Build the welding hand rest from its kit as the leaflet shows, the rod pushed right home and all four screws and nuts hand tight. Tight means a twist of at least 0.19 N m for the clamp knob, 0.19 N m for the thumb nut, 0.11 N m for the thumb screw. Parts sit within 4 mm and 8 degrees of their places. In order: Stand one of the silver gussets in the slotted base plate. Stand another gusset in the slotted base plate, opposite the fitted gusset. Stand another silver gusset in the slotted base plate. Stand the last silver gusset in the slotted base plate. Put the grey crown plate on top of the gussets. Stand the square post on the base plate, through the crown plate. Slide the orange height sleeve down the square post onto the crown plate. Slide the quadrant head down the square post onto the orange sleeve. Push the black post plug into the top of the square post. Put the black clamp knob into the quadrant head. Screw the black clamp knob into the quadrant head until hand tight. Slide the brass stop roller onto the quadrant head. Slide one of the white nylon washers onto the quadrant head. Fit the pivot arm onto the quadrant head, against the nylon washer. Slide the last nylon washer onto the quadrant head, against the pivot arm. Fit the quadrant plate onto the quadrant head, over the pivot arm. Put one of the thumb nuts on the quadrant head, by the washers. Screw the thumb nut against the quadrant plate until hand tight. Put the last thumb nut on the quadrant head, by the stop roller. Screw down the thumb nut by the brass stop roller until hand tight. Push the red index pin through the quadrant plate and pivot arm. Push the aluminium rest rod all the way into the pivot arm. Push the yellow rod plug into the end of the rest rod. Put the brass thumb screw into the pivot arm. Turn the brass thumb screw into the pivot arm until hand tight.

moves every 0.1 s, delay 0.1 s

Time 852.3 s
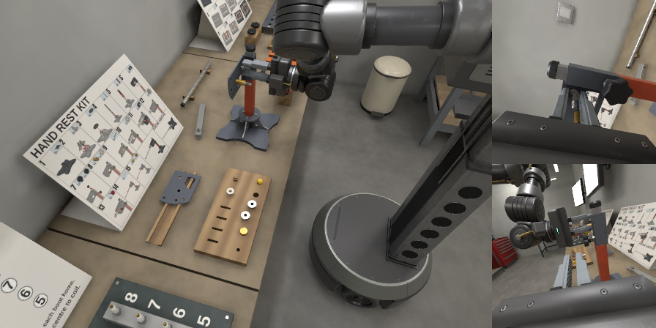C550 R525637467467500406406500533010e602601556 L496626444405500532500600500021e523567387

hold
hold
hold
hold
L500499500500500501515
L500499500500500501513
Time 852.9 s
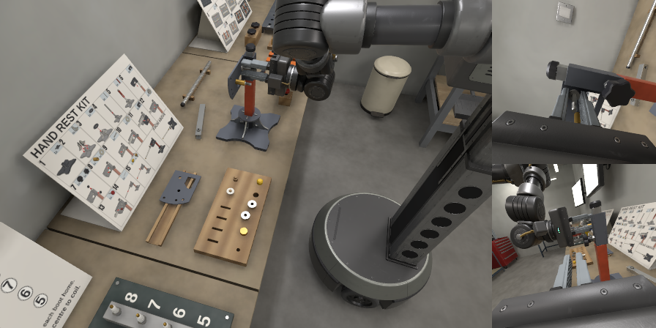C550 R525637467467500406406500533010e602601556 L495626445405500532500600500021e523567387

L500500500500500500500
hold
L507500497
L520500493
L527500490
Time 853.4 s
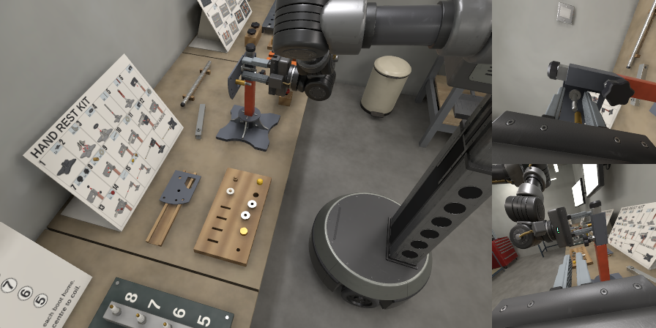C550 R525637468467500406406500533010e602601556 L497626444405500532500600500034e523567387

L523500491
L516499493
L515501496e501500505
L515501497e503478528
L510500497e504470536
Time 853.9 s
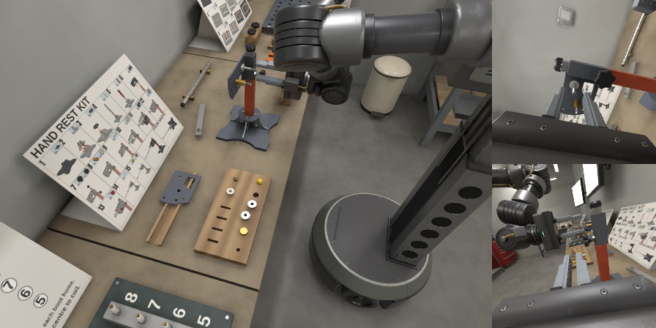C550 R525636467467500406406500533010e602601556 L507626441405501532500600500034e523572383

L504498497
hold
hold
hold
hold
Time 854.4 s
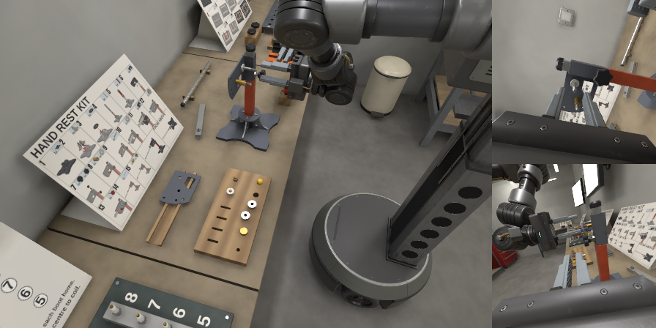C550 R525637467467500406406500533010e602601556 L509626440405500532500600500034e524564392

hold
Le501498504
L501500501
hold
hold
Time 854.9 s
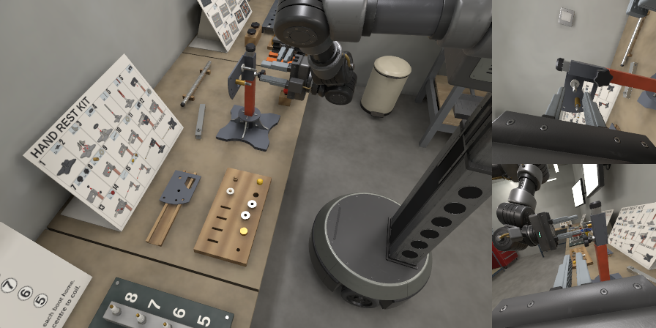C550 R525636468467500406406500533010e602600556 L509626440405500532500600500034e524564393

hold
hold
L503504495493500499505
L505508490485499498500e495511477
L506512485481498497500e494517466
L505512484481499496497e496520464
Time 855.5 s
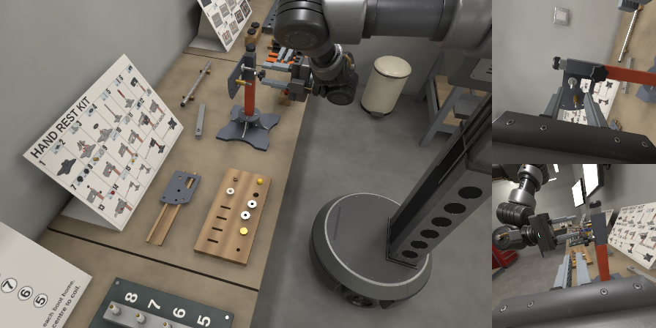C550 R525637468467500406406500533010e602601556 L510627439405504531501600491039e524565390

L503510487484500496500e498517468
L502508491487500497500e500515474
L502509493488500498500e500517477
L500507493489501498500e501515477
L499510490486501497500
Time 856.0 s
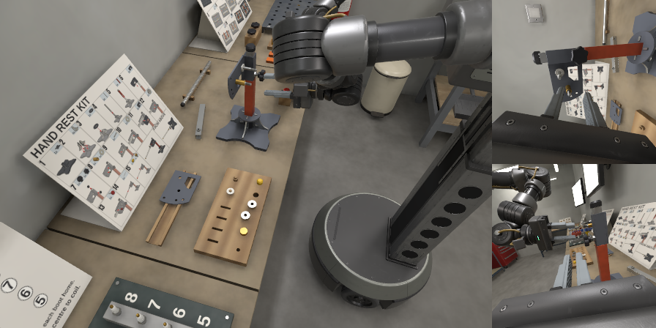C550 R526636467467500406406500533010e602601556 L511632433405517527507593465036e523574375

L499512487484501496500
L498516486483502495500
L497517486483503495500
L493519487482504494500
L491520487481505494500
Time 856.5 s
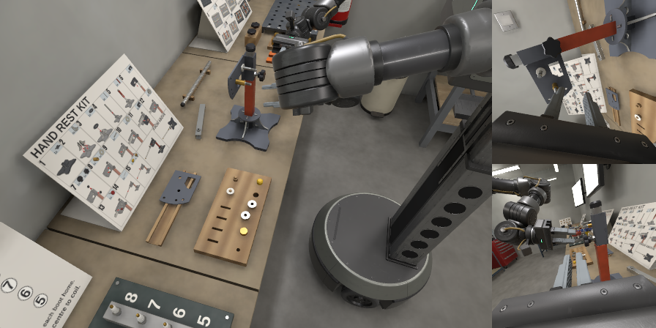C550 R525636467467500406406500533010e602601556 L510638427408531523512580442036e523579364

L490520486481505493500
L489520485481506493500
L488519486482507493500
L487518487483507493500
L487516488484508493500
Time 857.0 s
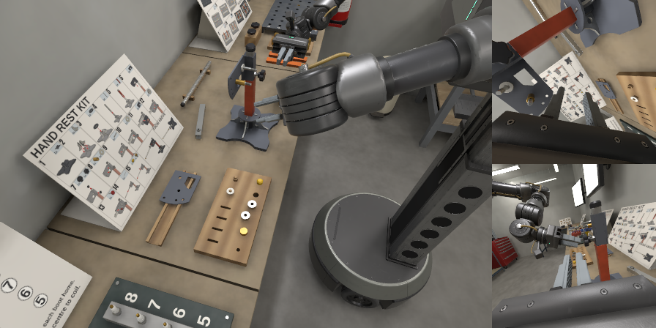C550 R525636467467500406406500533010e602601556 L505648420414547519513556418036e526581352

L488513488484509493500
L489509489485510493500e522530465
L490507488485510492500e526539468
L489505486486511492500
L488503487486512492500e507506491
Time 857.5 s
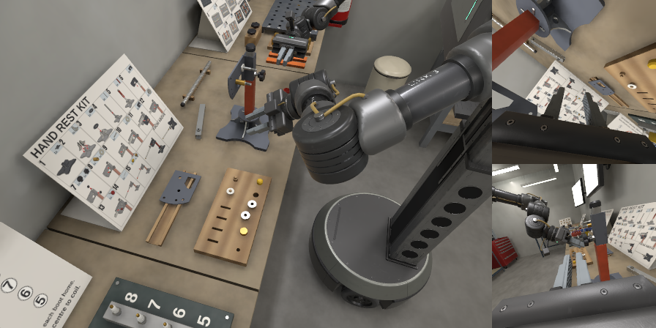C550 R525637467467500406406500533010e602601556 L500655415424562516505532405036e534593337

L489503489487512492500
L489503490488512492500
L488502490489513493500
L489503489490515492500
L490502489491516492500
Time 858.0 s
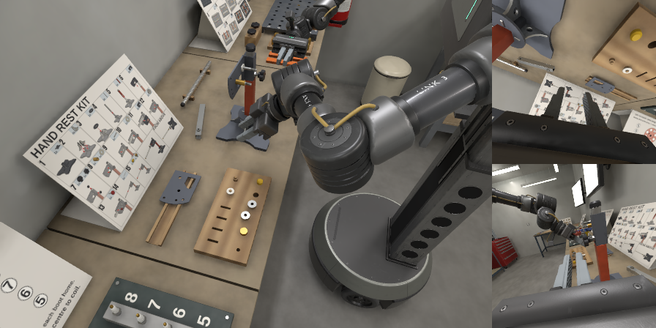C550 R525637468467500406406500533010e602601556 L494656409436575516488511401036e535591333

L490501490491516492500
L490501492492517493500
L490501492493517493500
L491502491495518493500
L492501491496519493500
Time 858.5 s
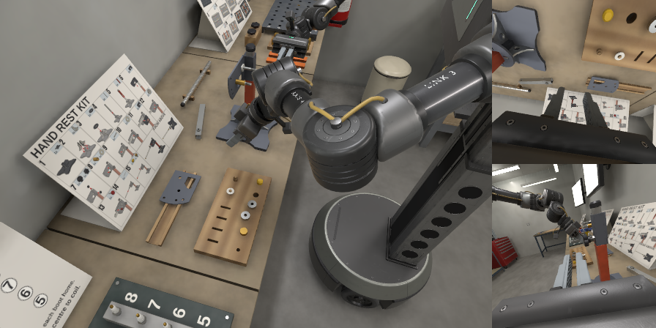C550 R525637467467500406406500533010e602601556 L489657404452585520461500408036e534585329

L494501491497519494500
L495500492498519495500
L495499492499519496500
L494498493500519497500
L495496493502519497500
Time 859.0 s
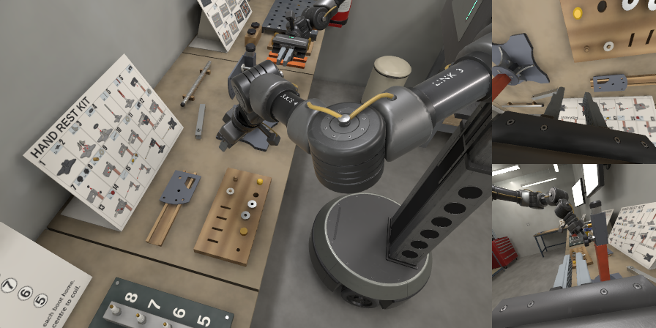C550 R525637467467500406406500533010e602601556 L486658400468590529434501425036e534581326

L495495492503520498500
L495493492503519499500
L495492493504519500500
L496491494505519500500
L497490494506519501500
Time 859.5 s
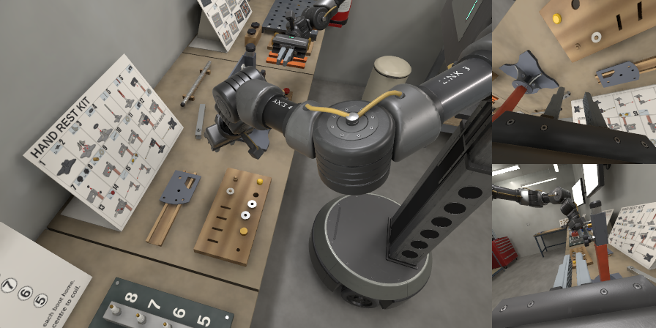C550 R525636467467500406406500533010e602601556 L483655397482589541414505450036e535577323

L497489494507519502500
L497487494508519503500
L497487493508518504500
L498486493508517505500
L498486494509516505500
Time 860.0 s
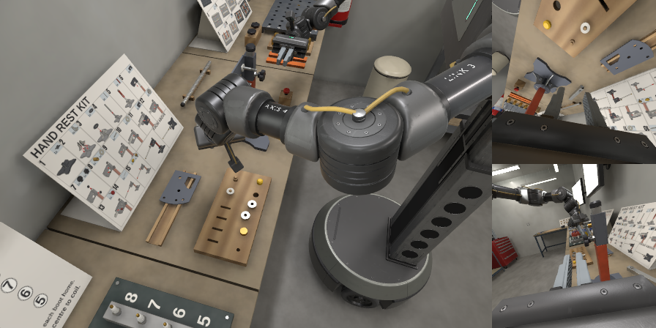C550 R525636467467500406406500533010e602601556 L482650394494583555402506481036e535574321

L498485495509514505500
L499491497506509504500
L500496498
hold
hold
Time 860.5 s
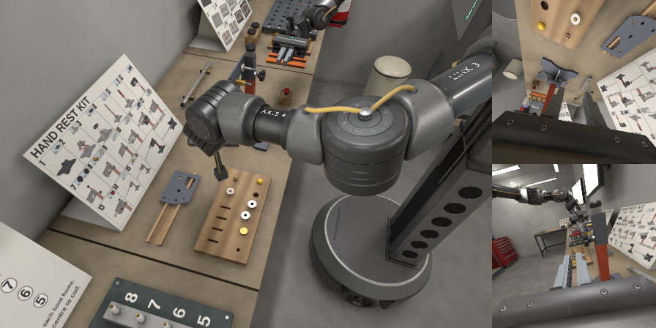C550 R525637467467500406406500533010e602601556 L481644391499577564400499500036e536573320

hold
R501500500
R503500499 B502500500
R506500498 B505500500
R508500497 B508500499
R509500497 L499501502 B510500498
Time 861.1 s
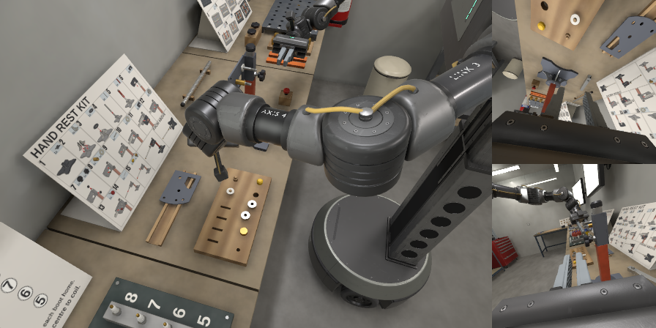C550 R526636467467500406406500533010e601601556 L481644391499577564400499499036e536573320

R512500498 L499501503500501500500 B512500497
R515500498 L500500504 B514500497
R516500497 B515500496
R516500496 L500499501 B516500497
R516500495 B515500496
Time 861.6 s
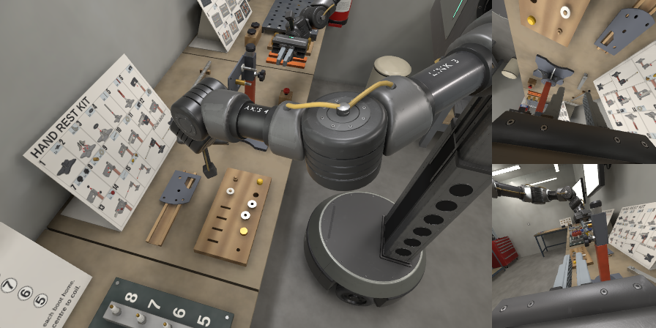C550 R525636467467500406406500533010e598601561 L474644394500577564400499500036e529573322

R515500495 B515500497
R514500495 L500500500 B513500497
R513499495 B512500497
R511500496 B510500497
R509499497 L501499499 B508500498
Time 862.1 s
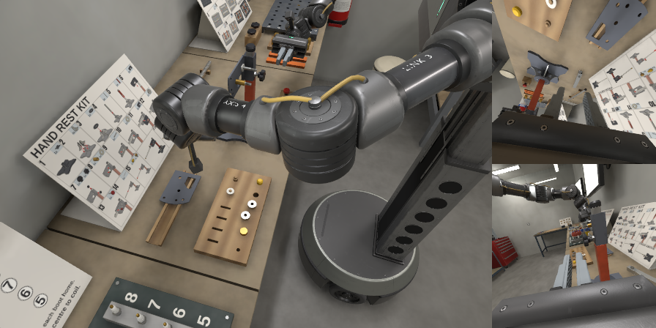C550 R525637468467500406406500533010e594601566 L467645397500577564400500500036e522573325

R506500497 L501500498 B505500499
L501500497
R501499497 L501499497
R500499498500499501500 L502499496500499500500
R500500498
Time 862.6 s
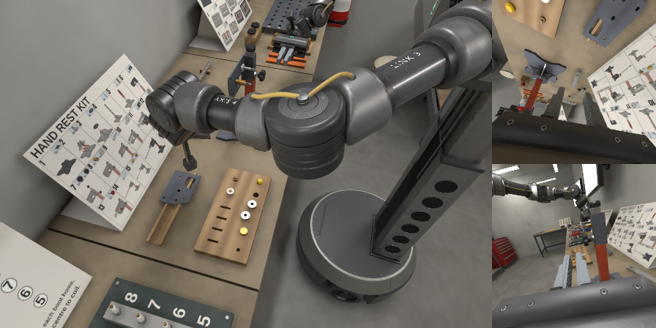C550 R526637468466500406406500534010e594601567 L464645398500577564400500501036e519573326

L500500498
R500500499 L500500500
hold
R500499501 L501500502
hold
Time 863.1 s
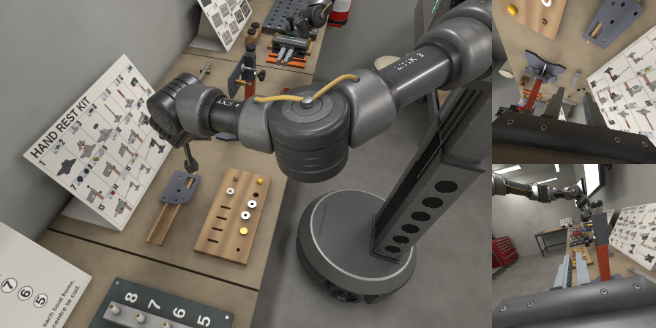C550 R525636467467500405405499533010e593601567 L465644396500577564400500500036e520573325

R500500501
L499500501
R500500500 L500500500
R500499500 L501501500
Re500502502 L501505499e501505499
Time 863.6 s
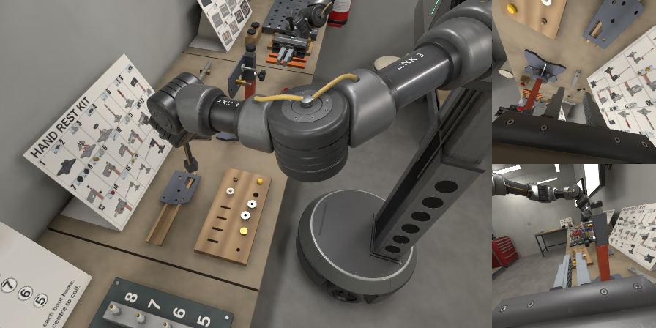C550 R525636467467500405405499533010e593601567 L465644397500577564400500500036e520573325

Re500504504 L500509500e500510500
Re500507505 L500514500e500514500
Re500507506 L500516500e500517500
Re500509506 L500519500e500519500
Re500510507 L500521500e500521500
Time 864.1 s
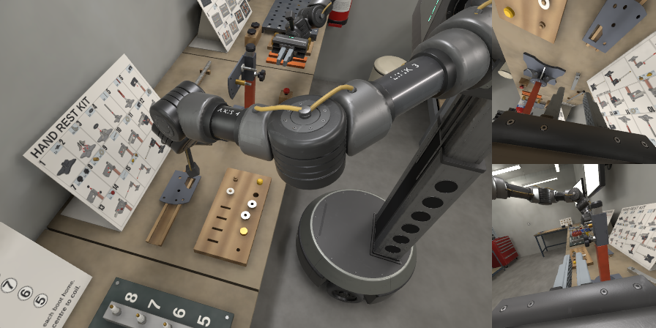C550 R525636467467500405405499533010e593603568 L465649397500577564400500500036e520578325

Re500511507 L500521500e500522500
Re500510506 L500520500e500522500
Re500510505 L500519500e500520500
Re500509504 L500518500e500518500
Re500508504 L501515500e500515500
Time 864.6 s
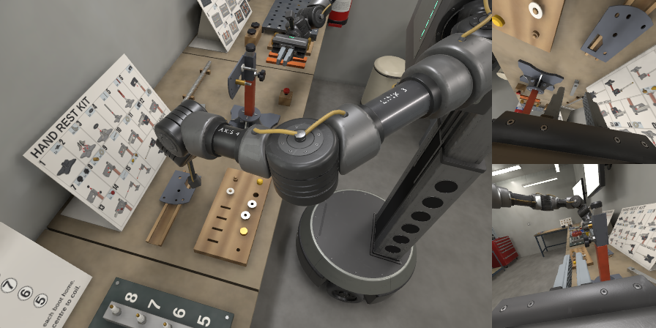C550 R525636467467500405405499533010e593608571 L465660397500577564400500500036e520588325

L500511500
R500500500e500503501 L500506500e500506500
hold
L501501500
hold
